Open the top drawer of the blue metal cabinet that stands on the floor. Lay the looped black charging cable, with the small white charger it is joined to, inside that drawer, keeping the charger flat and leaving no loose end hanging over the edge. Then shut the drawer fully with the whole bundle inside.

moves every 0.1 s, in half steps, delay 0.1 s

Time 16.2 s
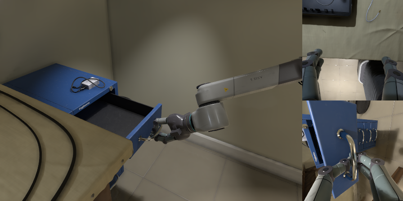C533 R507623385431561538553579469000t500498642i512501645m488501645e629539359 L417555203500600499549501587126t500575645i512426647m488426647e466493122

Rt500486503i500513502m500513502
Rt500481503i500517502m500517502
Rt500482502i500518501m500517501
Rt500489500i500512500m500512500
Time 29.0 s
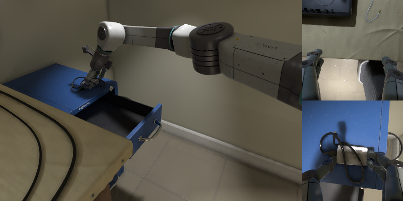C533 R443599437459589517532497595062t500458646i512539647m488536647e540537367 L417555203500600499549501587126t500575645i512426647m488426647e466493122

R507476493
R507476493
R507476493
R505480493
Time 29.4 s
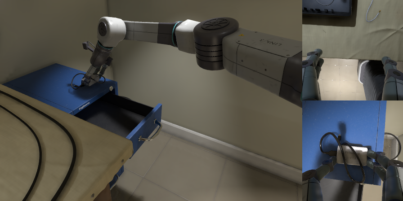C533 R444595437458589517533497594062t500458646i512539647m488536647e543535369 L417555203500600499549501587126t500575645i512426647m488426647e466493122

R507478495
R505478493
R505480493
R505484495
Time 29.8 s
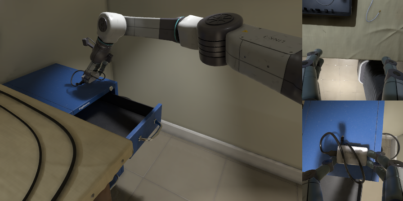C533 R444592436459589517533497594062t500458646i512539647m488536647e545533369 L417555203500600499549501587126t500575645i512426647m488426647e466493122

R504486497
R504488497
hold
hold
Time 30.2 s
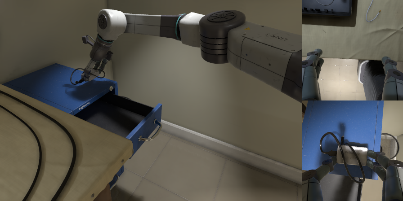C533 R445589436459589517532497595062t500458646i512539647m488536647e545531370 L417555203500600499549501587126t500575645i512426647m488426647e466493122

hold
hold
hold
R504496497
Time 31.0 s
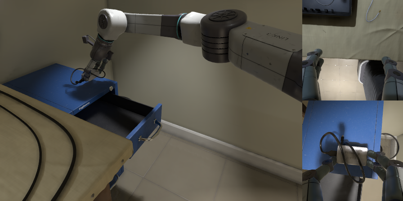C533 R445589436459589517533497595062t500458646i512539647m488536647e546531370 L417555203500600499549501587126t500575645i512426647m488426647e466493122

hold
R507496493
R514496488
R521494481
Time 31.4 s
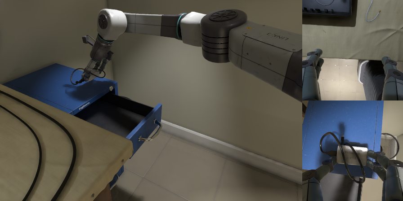C533 R445589435459589517532497595062t500458646i512539647m488536647e547531370 L417555203500600499549501587126t500575645i512426647m488426647e466493122

R526494473
R531496468
R533496464
R533496464
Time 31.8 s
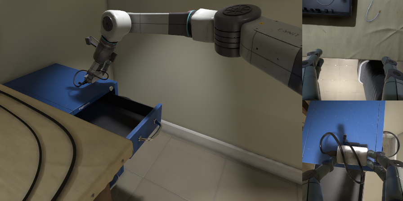C533 R450589431458589518533497594062t500458646i512539647m488536647e556528373 L417555203500600499549501587126t500575645i512426647m488426647e466493122

R533496464e537502509
R533500466
R531500468
R528496469
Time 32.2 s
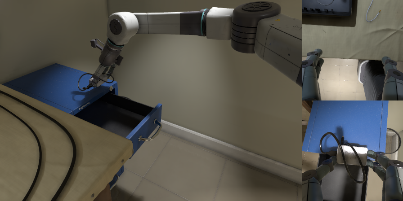C533 R456590424458589518533497594062t500458646i512539647m488536647e567527375 L417555203500600499549501587126t500575645i512426647m488426647e466493122

R528494471
R525496475
R525498475
R525498475
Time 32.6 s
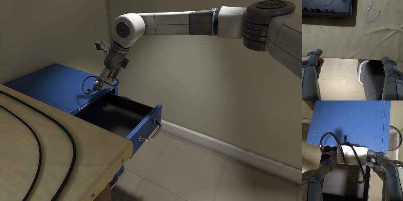C533 R461590418458589518533497594062t500458646i512539647m488536647e574526376 L417555203500600499549501587126t500575645i512426647m488426647e466493122

R523496477
R521498477
R521500479
R523502481
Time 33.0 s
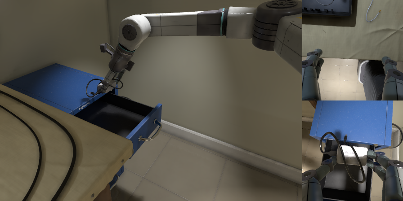C533 R466590413458589517533497594062t500458646i512539647m488536647e582525376 L417555203500600499549501587126t500575645i512426647m488426647e466493122

R520506483
R520518483
R518530482
R516536484
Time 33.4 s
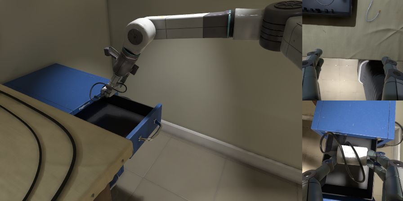C533 R470592410458589517533497595062t500458646i512539647m488536647e585526376 L417555203500600499549501587126t500575645i512426647m488426647e466493122

R514536488
R509534493e494516501
R505534495
R503534494
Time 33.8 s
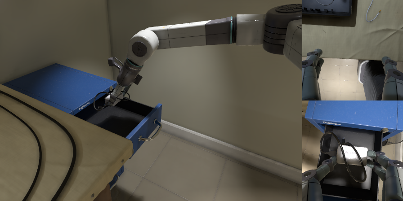C533 R472600408459589517533497594062t500458646i512539647m488536647e587528376 L417555203500600499549501587126t500575645i512426647m488426647e466493122

R503532496
R502532498
R502536498e480500501
R502530500
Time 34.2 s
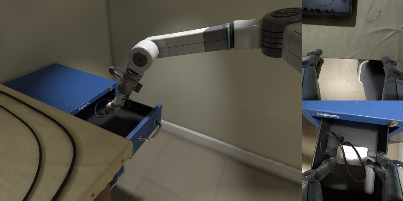C533 R473608407459589517532497595062t500458646i512539647m488536647e586530376 L417555203500600499549501587126t500575645i512426647m488426647e466493122

R502522500
R502518498
R500512498
R500504498
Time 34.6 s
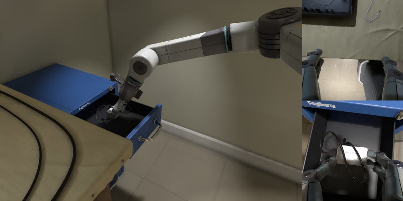C533 R473614408459589517533497595062t500458646i512539647m488536647e584530376 L417555203500600499549501587126t500575645i512426647m488426647e466493122

hold
R502496498
hold
hold
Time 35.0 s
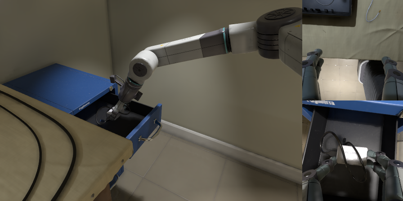C533 R473615407459589517533497595062t500458646i512539647m488536647e583530376 L417555203500600499549501587126t500575645i512426647m488426647e466493122

hold
R500496500
hold
hold
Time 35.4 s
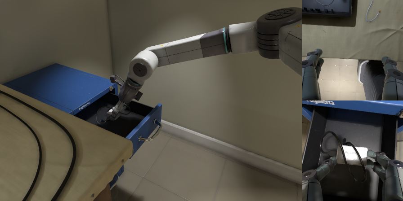C533 R473615408459589517533497595062t500458646i512539647m488536647e583530376 L417555203500600499549501587126t500575645i512426647m488426647e466493122

hold
R502496498
R504500499
R506504499
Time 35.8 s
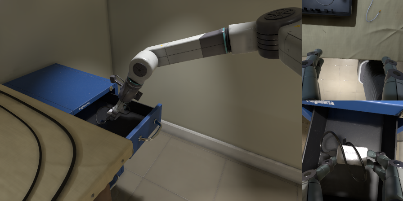C533 R473616408459589517532497595062t500458646i512539647m488536647e583530376 L417555203500600499549501587126t500575645i512426647m488426647e466493122

R506504499
R504504499
R504504499e486492500
R506504499
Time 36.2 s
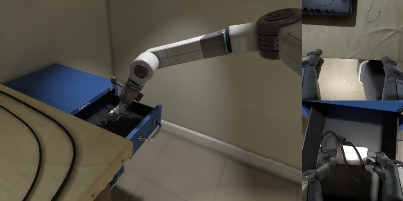C533 R473617408458589517533497595062t500458646i512539647m488536647e584531376 L417555203500600499549501587126t500575645i512426647m488426647e466493122

R506502499
R506504499
R504504499
R504504499
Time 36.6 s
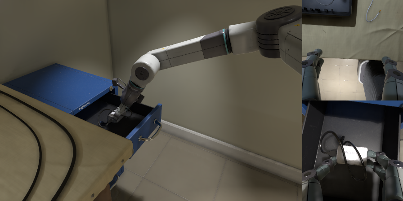C533 R474619408458589517533497595062t500458646i512539647m488536647e583530376 L417555203500600499549501587126t500575645i512426647m488426647e466493122

R506504497
R506504497
R506504497
R504504497
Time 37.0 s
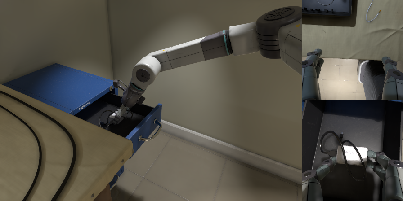C533 R475620408459589517533497595062t500458646i512539647m488536647e584530376 L417555203500600499549501587126t500575645i512426647m488426647e466493122

R504504499502500500500
R504504499
R506504497
R506504497
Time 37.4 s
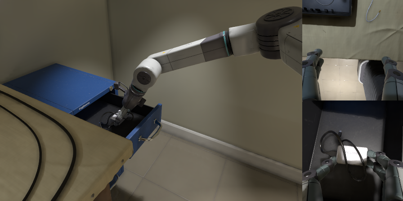C533 R476622407458589518532496595062t500458646i512539647m488536647e584530376 L417555203500600499549501587126t500575645i512426647m488426647e466493122

R506504499
R504504499
R504504499
R504504499
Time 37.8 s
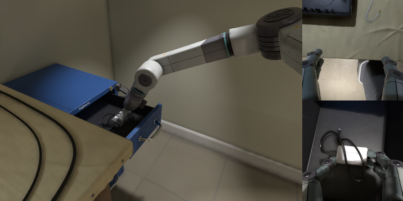C533 R477624407459589518533496594062t500458646i512539647m488536647e584531376 L417555203500600499549501587126t500575645i512426647m488426647e466493122

R506504497
R506504497
R506502497
R506502499
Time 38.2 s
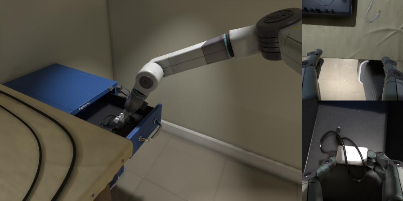C533 R478626407458589518533496594062t500458646i512539647m488536647e584531376 L417555203500600499549501587126t500575645i512426647m488426647e466493122

R506504499
R504506499
R500496498
Rt500512499i500487497m500495500
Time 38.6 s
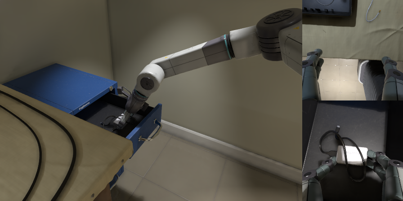C533 R478626407458589518533496594062t500458646i512539647m488536647e585531376 L417555203500600499549501587126t500575645i512426647m488426647e466493122

hold
hold
hold
hold
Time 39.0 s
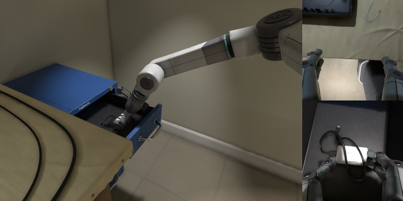C533 R478626407459589518533496594062t500458646i512539646m488536647e584531376 L417555203500600499549501587126t500575645i512426647m488426647e466493122

Ri500488498
Rt500505500i500494500m500498500
Rt500499500i500500501m500501500
Ri500501500
Rt500498500i500502500m500502500
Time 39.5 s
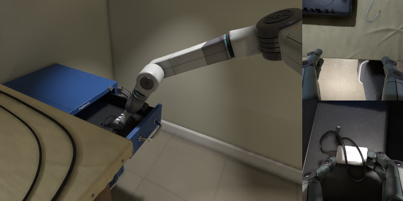C533 R478626407459589518533496594064t500457646i512539647m488536647e584531376 L417555203500600499549501587126t500575645i512426647m488426647e466493122

Rt500498500i500502499m500503500
Rt500497500i500503500m500504500
Rt500493500i500507500m500512500
Rt500495500m500510500
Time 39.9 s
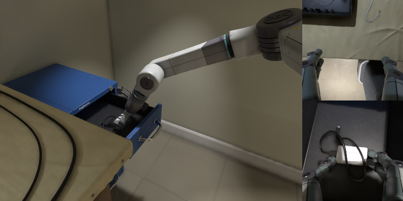C533 R478626407459589518533496594070t500454646i512542646m488539647e584531376 L417555203500600499549501587126t500575645i512426647m488426647e466493122

Rt500498500m500507500
hold
hold
R502492498
R504486497
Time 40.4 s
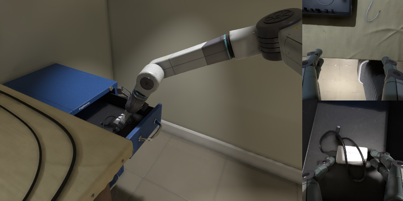C533 R478626407459589518533496594080t500451646i512548646m488548647e585531376 L417555203500600499549501587126t500575645i512426647m488426647e466493122

R506478497
R507472495
R507468495
R509464493
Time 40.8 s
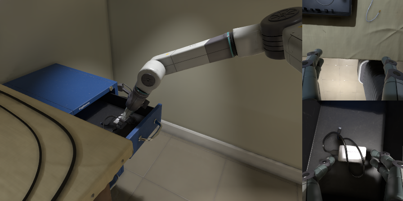C533 R479622406458589518532496594080t500451646i512548646m488548647e587530376 L417555203500600499549501587126t500575645i512426647m488426647e466493122

R509462493
R509462493
R511464495
R509464493
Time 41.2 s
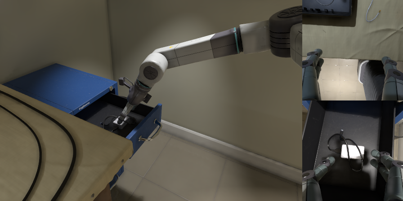C533 R481615406458589518533496594080t500451646i512548646m488548647e591529376 L417555203500600499549501587126t500575645i512426647m488426647e466493122

R511462493
R509460491
R509460491
R509462491
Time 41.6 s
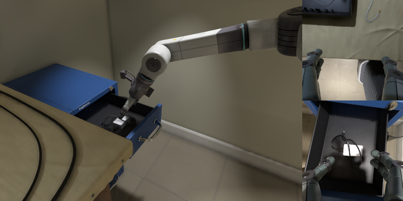C533 R483607404458589518533496594080t500451646i512548646m488548647e596528375 L417555203500600499549501587126t500575645i512426647m488426647e466493122

R509468493
R509474495
R505480495
R503484496
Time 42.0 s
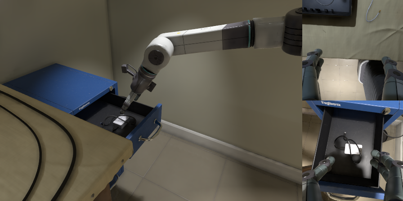C533 R484602403458589518533496594080t500451646i512548646m488548647e598528374 L417555203500600499549501587126t500575645i512426647m488426647e466493122

R502490498
hold
hold
R505494495498504502500t500504500i500497500m500498500
R509490493496508503500t500509500i500491500m500492500
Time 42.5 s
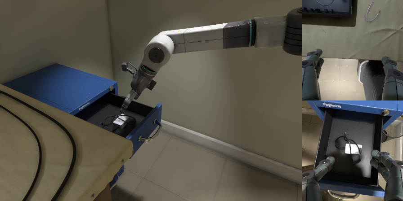C533 R484601403458589518533496594080t500451646i512548646m488548647e599528374 L417555203500600499549501587126t500575645i512426647m488426647e466493122

R515488490491514507500t500512500i500488500m500489500
R520488487489518511500t500510500i500488500m500489500
R526486483486522512500t500510500i500488500m500488500
R531486482484526514500t500511500i500488500m500488500
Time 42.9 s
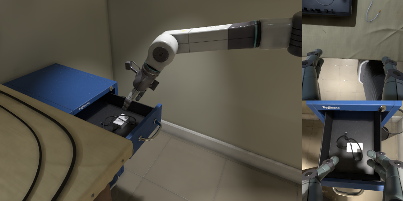C533 R487600401456588517541503591060t500461646i512537647m488539647e603529373 L417555203500600499549501587126t500575645i512426647m488426647e466493122

R531486480484528516500t500502500i500499500m500498500
R529488480484528516500t500506499i500496499m500495499
R529490480484528516500t500504500i500496500m500496500
R529492482484526514500t500505499i500497500m500496499
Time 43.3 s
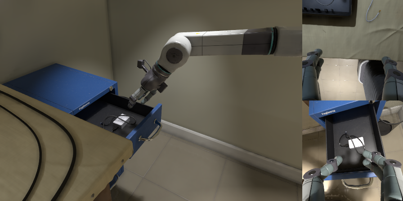C533 R492598397450585516556518581045t500468646i512530646m488531647e613534369 L417555203500600499549501587126t500575645i512426647m488426647e466493122

R531494480484526514500t500507498i500495499m500494499
R529494482484526516500t500501500i500501500m500499500
R529496480484528516500t500503500i500497500m500497500e535514478
R531498480484528516500t500498501i500500501m500500501
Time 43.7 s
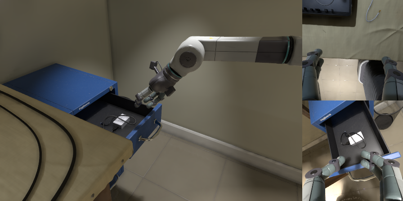C533 R498597394444581517568533566033t500475644i512525646m488525646e622539364 L417555203500600499549501587126t500575645i512426647m488426647e466493122

R533502478484528514500t500502500i500498500m500498500
R535504478484528514500t500498500i500500501m500501500
R533504478484528516500
R533504478484528516500m500501500
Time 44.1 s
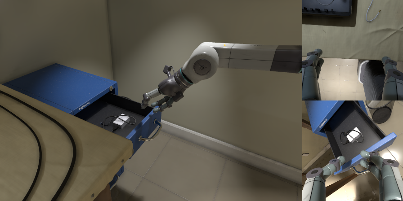C533 R504598389439577519575547547032t500475645i512525646m488524646e631544357 L417555203500600499549501587126t500575645i512426647m488426647e466492122

R531504478484526514500
R529506478484526516500i500500499
R527508479484526516500
R523508481484526514500e522514473
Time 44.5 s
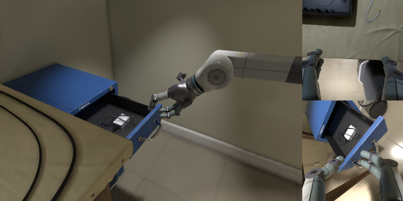C533 R510599385435572523576560526035t500473645i512525647m488525646e639549349 L417555203500600499549501587126t500575645i512426647m488426647e466492122

R520510485484528516500e517508476
R520514488484528516500e515512476
R518518488484528516500
R518526488482528516500
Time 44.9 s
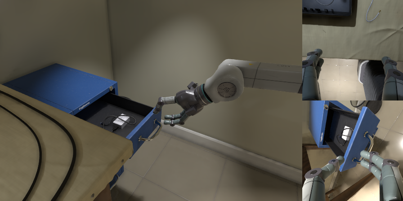C533 R514602382432568528571570504035t500473645i512525646m488525646e644552342 L417555203500600499549501587126t500575645i512426647m488426647e466492122

R513534490484526514500
R513540494484526514500
R509536493486524512500
R507528495489520511500
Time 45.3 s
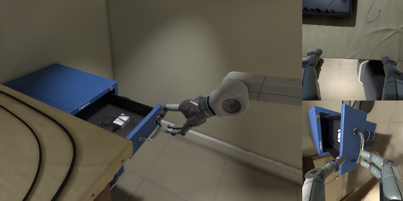C533 R517609381431564533562576482035t500473645i512525646m488525646e647558335 L417555203500600499549501587126t500575645i512426647m488426647e466492122

R503520494491514509500
R503514496495510505500
R502508498498506502500
hold
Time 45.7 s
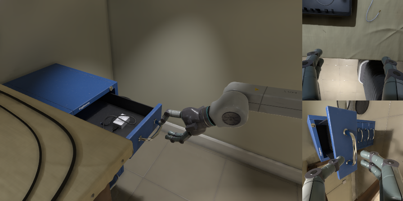C533 R517614380431562537555578470035t500473645i512525646m488525646e647564331 L417555203500600499549501587126t500575645i512426647m488426647e466492122

hold
hold
R500498500
R498502502e492496515
R493508505
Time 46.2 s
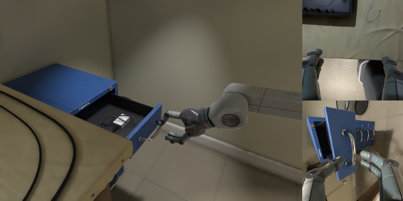C533 R517615380432562538554578469035t500473645i512525646m488525646e647565331 L417555203500600499549501587126t500575645i512426647m488426647e466492122

R491510507
R489514507500500502500
R487514508
R485516508
